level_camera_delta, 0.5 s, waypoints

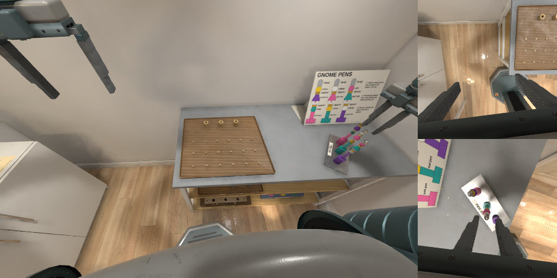R 678 428 397, 0 100 0, 23 0 -97, 39. L -328 204 322, 0 100 0, 98 0 18, 128. Base. Camera 1453, 0 79 62, 100 0 0

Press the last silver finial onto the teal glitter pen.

R466449472500500500521 L499500499500500500500 B500500500
